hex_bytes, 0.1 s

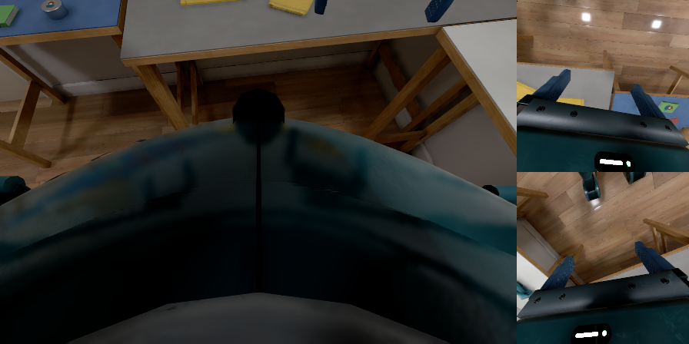R 128 137 247, 0 100 0, -99 0 11, 110. L -271 111 385, 0 100 0, -100 0 0, 110. Base. Head 0 69. Camera 1157, 0 93 36, 100 0 0

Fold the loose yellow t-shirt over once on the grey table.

7EA7F38078027FF89E000800800800800800800000800800800800800
